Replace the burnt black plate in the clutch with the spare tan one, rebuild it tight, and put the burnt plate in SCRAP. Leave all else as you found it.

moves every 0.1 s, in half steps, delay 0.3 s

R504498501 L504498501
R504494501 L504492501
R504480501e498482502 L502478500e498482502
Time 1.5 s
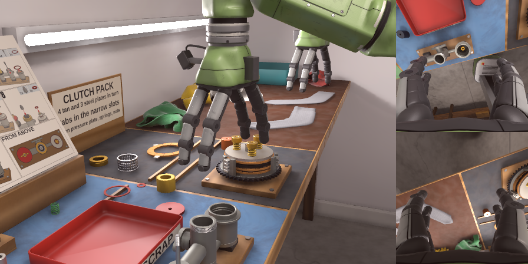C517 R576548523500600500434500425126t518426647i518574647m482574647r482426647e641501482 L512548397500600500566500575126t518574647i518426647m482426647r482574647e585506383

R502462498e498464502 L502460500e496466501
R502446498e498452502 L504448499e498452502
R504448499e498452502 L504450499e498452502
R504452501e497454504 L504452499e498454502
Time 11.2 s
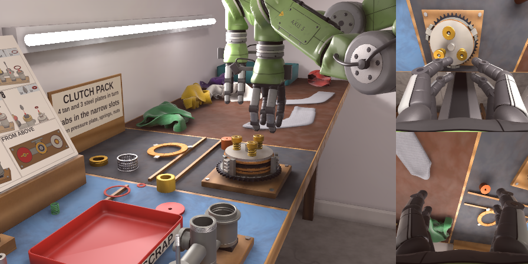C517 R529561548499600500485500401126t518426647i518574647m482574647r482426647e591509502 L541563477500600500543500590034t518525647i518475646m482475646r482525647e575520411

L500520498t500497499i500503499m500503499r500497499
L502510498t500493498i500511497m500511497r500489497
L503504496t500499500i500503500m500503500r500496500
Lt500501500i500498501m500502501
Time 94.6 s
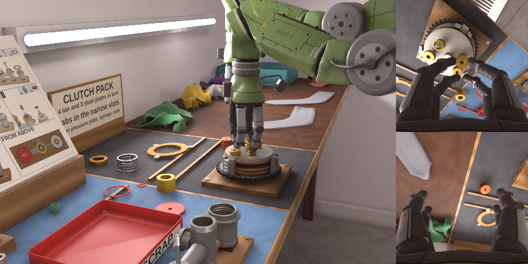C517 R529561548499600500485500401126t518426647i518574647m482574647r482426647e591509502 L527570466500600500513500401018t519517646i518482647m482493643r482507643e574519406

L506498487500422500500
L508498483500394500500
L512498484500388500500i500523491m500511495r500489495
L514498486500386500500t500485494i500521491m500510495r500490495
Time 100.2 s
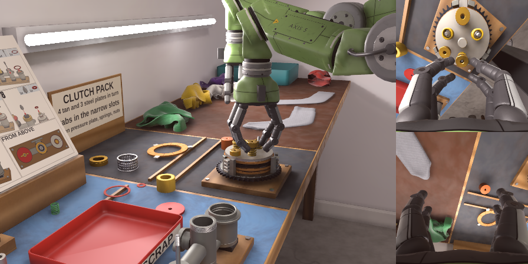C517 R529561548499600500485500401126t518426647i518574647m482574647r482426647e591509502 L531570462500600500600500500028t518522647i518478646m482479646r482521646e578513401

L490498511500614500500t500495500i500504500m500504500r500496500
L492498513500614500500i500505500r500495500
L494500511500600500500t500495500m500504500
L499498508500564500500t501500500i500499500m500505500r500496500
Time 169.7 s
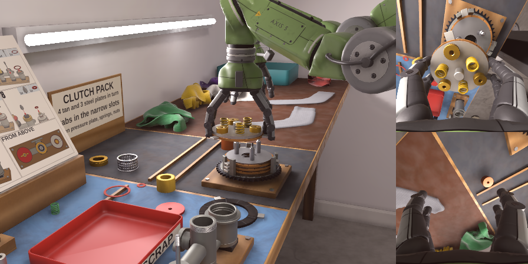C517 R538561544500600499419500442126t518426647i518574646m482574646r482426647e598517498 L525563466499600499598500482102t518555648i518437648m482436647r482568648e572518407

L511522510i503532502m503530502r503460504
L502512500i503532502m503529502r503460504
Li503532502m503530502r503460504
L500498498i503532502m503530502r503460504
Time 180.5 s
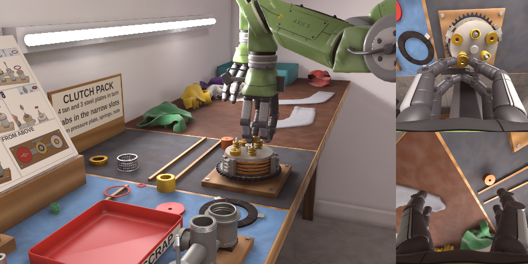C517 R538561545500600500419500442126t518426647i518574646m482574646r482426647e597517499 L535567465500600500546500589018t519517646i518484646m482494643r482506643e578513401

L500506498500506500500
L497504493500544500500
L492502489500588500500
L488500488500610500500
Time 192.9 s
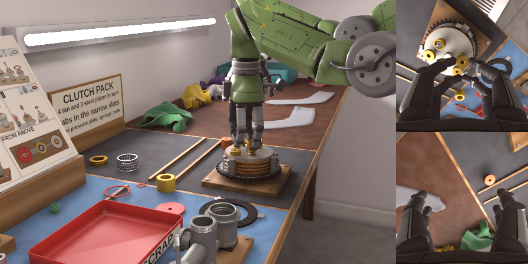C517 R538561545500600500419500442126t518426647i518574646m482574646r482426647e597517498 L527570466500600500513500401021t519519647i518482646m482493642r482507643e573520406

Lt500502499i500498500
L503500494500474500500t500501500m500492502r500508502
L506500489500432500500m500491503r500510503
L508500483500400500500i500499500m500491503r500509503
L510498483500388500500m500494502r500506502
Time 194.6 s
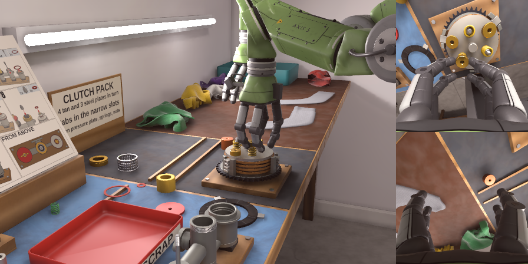C517 R538561544500600500419500442126t518426647i518574646m482574646r482426647e598516498 L535570464500600500560500580021t519518647i518481647m482482647r482518647e578513401

L490498486500600500500t500484492i500523489m500521490r500479490
L488498488502614500500t500484493i500522490m500514493r500485493
L485498492502614500500t500483493i500523490m500511495
L485498494500616500500e493522507
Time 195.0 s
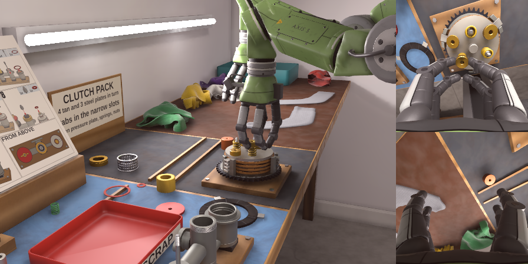C517 R538561545500600500419500442126t518426647i518574646m482574646r482426647e597516498 L534570463500600500577500563018t519517646i518483646m482494642r482506642e578514401

L484498498500616502500
L484498502500614502500
L485498506500614500500
R502500498 L487498508500614500500
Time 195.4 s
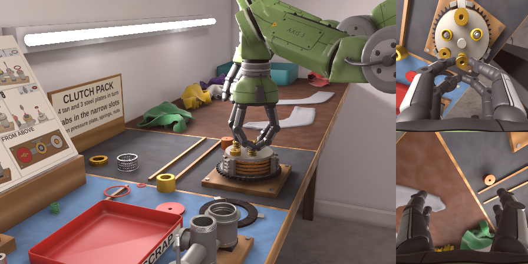C517 R538561544500600500419500442126t518426647i518574646m482574646r482426647e597517498 L531570462500600500600500496017t519516646i518483646m482494642r482506642e578517401

L488498510500614500500
L492498513500614500500
L496498512500594500500t500491497i500512496m500506498r500494498
L499498508500556500500t499500500i500501500m500501500r500499500
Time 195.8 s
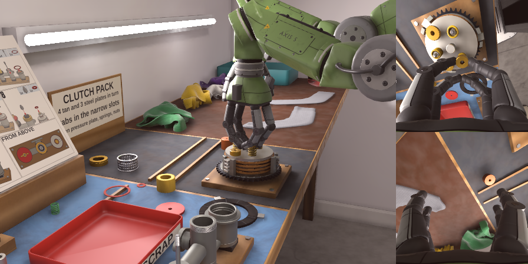C517 R538561545500600500419500442126t518426647i518574646m482574646r482426647e597517498 L527570464500600500557500418017t519517646i518483646m482494642r482506642e575521405

L500498498502500500500t500501500i500499500m500499500r500501500
Re500498500 L504498488502440500500t500501500i500498500m500499500r500501500e505502493
L508500483500400500500t500501499m500498499r500502499e508498487
L512500484500386500500t500502500i500498500m500497500r500502500
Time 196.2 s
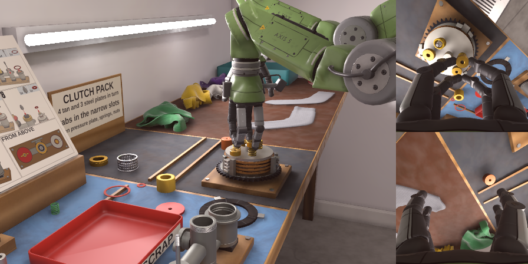C517 R538561545500600500419500442126t518426647i518574646m482574646r482426647e597517498 L527570466500600500520500402021t519519647i518482647m482493643r482507643e573523406

L514500486500386500500t500503499i500497499m500497500r500503500
L516500488500386500500t500502500m500496501r500505501
L517498492500386500500i500499500m500492502r500509502
L519498497500384500500m500491503r500509503
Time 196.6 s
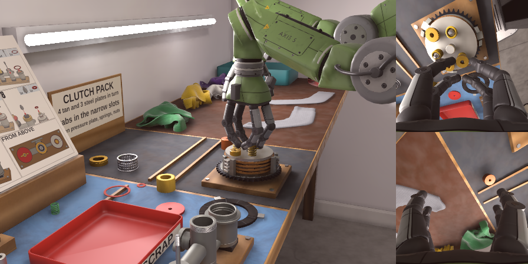C517 R538561545500600500419500442126t518426647i518574646m482574646r482426647e598516498 L528570463500600500576500435025t519521647i518480647m482491642r482509642e575522404

L520500501500384500500m500492503r500508503e507486493
L518500503500386500500m500495502e507490495
L517498507500386500500t500495500i500504500m500502501r500497501
L515498508500386500500
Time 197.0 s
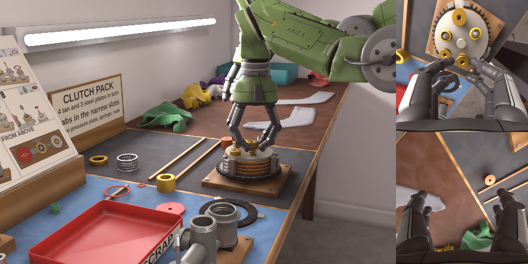C517 R538561545500600500419500442126t518426647i518574646m482574646r482426647e598516498 L531570463500600500599500511028t519522646i518478646m482483645r482518645e577517402

L511500508500406500500t500495500i500504500m500504500
L507500505500444500500t499500500i500504500m500503500r500497500
L504500501500476500500t500497499i500504499m500504499r500496499
Lt500491496i500513495m500512495r500488495
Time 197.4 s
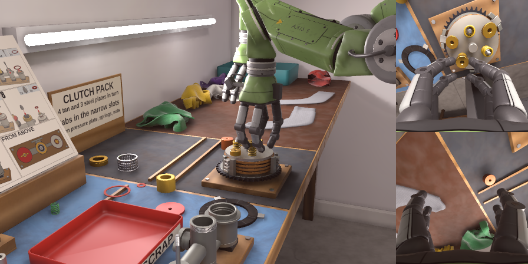C517 R538561545500600500419500442126t518426647i518574646m482574646r482426647e598516498 L535570464500600500560500580022t519518647i518481646m482483646r482517647e578514401

Lt500485494i500521491m500519491r500481491
Lt500484493i500522490m500517491r500482491
Lt500483493m500512494r500487494
L499498496502524500500i500522491m500512495
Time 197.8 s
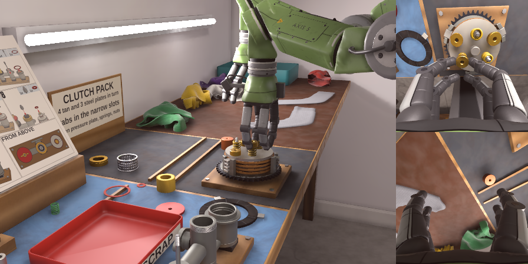C517 R538561545500600500419500442126t518426647i518574646m482574646r482426647e598516498 L535570465500600500546500589019t518517646i518483646m482491644r482508644e578512401

L495498491502568500500t500484494
L490498486500600502500
L486498488500612502500e498524502
L485498492500616500500
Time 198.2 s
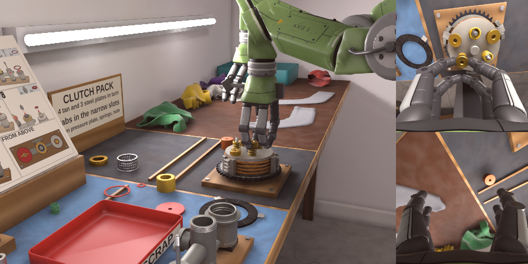C517 R538561545500600500419500442126t518426647i518574646m482574646r482426647e598516498 L535570464500600500556500583017t518516646i518483646m482494642r482505642e578513401

L484498496500616500500
L484498500500614500500
L484498502500614500500
L485498506500614500500
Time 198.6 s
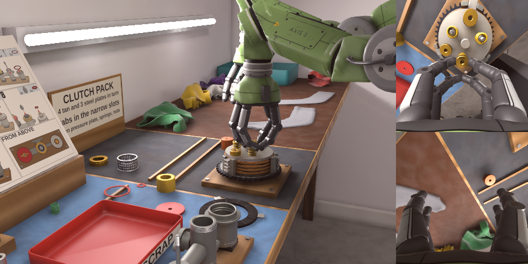C517 R539561545500600500419500442126t518426647i518574646m482574646r482426647e597517498 L532570462500600500599500516018t518517646i518483646m482494643r482505643e578517401

L487498508500614500500
L490498511500614500500
L492498513500614500500
L496498512502594500500t500492497i500511496m500506497r500494497
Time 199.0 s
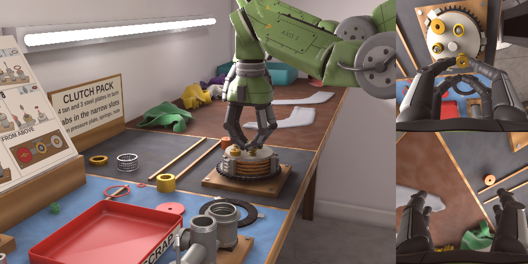C517 R538561545500600500419500442126t518426647i518574646m482574646r482426647e597517498 L528570463500600500579500439018t518517646i518483646m482494643r482505643e576520403

L499498508502556500500t500501500i500501500m500501500r500499500
L502498498500500500500i500499500m500499500r500501500
L506498489500440500500t500501500i500498500m500499500r500501500
L508500483500400500500t500501500i500498500m500498500r500502500
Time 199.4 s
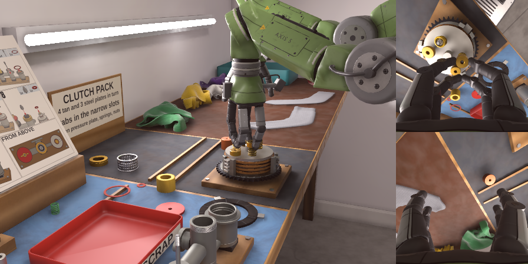C517 R538561545500600500419500442126t518426647i518574646m482574646r482426647e597517498 L527570466500600500520500402018t518517647i518483646m482494643r482506643e573522406

L510500483500386500500t500502500i500498500m500497500r500502500
L514500486500386500500t500504499i500497499m500496500r500503500
L516500488500386500500t500502500i500498500m500493501r500507501
L517500492500386500500i500499500m500491502r500510502
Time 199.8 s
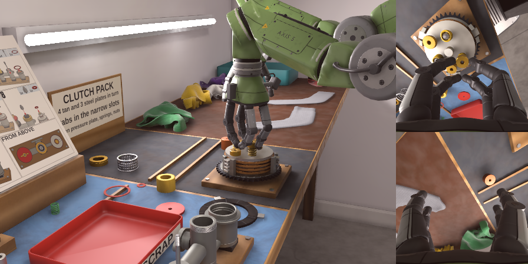C517 R538561545500600500419500442126t518426647i518574646m482574646r482426647e598517498 L528570464500600500561500421024t518520647i518480647m482492643r482508643e574520405

L519498497500384500500m500492502r500509502
L518498501500386500500m500494502r500507502
L518498503500386500500m500496502
L517500507500386500500t500494500i500505500m500502501r500498501
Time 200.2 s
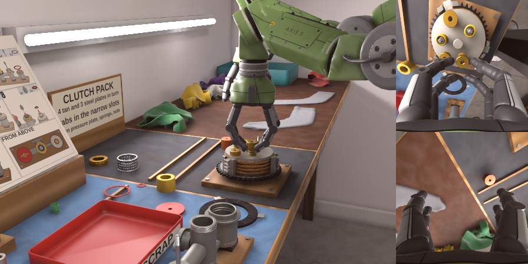C517 R538561545500600500419500442126t518426647i518574646m482574646r482426647e597517498 L531570462500600500600500490028t518522647i518478646m482484644r482516645e577516402

L515500508500386500500
L513498508500406500500t500494499i500505500m500505500r500496500
L507498505500444500500t500498499i500501500m500501500r500499500
L500500498500500500500t500493497i500509496m500508497r500492497
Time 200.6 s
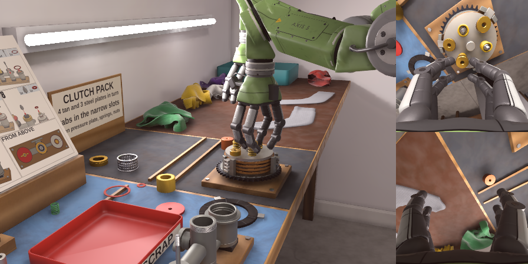C517 R538561545500600500419500442126t518426647i518574646m482574646r482426647e597517498 L534570464500600500575500567023t518519647i518480647m482481646r482519646e578511401

L495500491500560500500t500487494i500518492m500516493r500484493
L490498486500600500500t500483493i500523490m500520491r500480491
L486498488502614500500m500514494r500486494
L485498492502614500500i500522491
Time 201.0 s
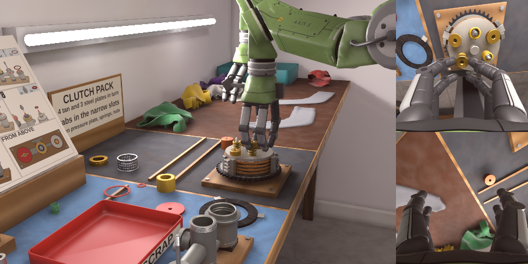C517 R538561545500600500419500442126t518426647i518574646m482574646r482426647e597517498 L535570464500600500556500583019t518517646i518482646m482487645r482513645e578509401

L484498496500614502500
L484498500500614502500t500483493
L484498502500616500500
L485498506500616500500
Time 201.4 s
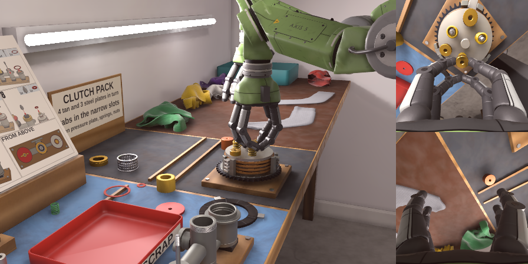C517 R538561545500600500419500442126t518426647i518574646m482574646r482426647e597517498 L532570462500600500599500517017t518517646i518483646m482494642r482506642e578512401

L487498508500614500500
L488498512502614500500
L492498515502614500500
L496498512500594500500t500491497i500511496m500505498r500495498
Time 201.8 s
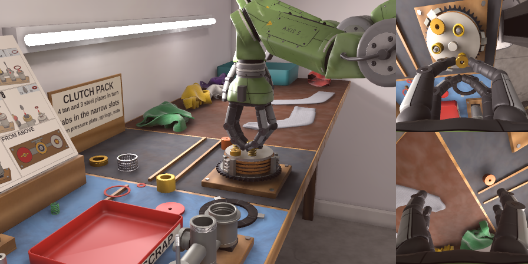C517 R538561545500600500419500442126t518426647i518574646m482574646r482426647e597517498 L528570463500600500579500439017t518517646i518483646m482494642r482506642e576515403

L499498508500556500500t500499500i500500501m500501500r500499500
L500498502500524500500t500501500i500499500m500499500r500501500
Lt500501500i500498500m500498500r500502500
Lt500501499i500498499
